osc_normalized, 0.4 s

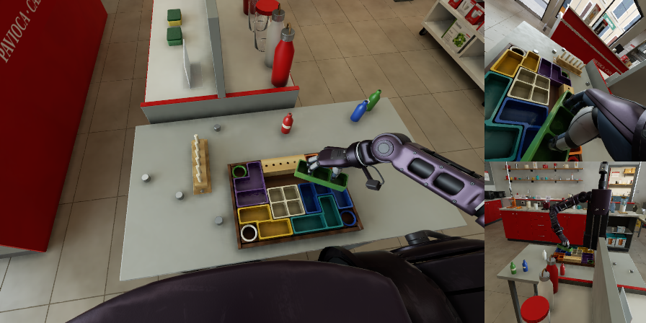R 360 -286 108, -1 -1 -100, 50 87 -2, 48, tips 13 10 107, 22 70 106, 1 71 106, -8 34 55, -18 33 50. Base. Camera 114 -14 698, 48 -7 -88, -15 -99 0

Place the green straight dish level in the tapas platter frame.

[0.164, 0.403, -0.076, 0.003, -0.003, 0.667, 0.17, 0.000, 0.000, 0.000, 0.000, 0.000, 0.000, 0.000, 0.000, 0.000, 0.000, 0.000, 0.000, 0.000, 0.000, 0.000, 0.000, 0.000, 0.000]
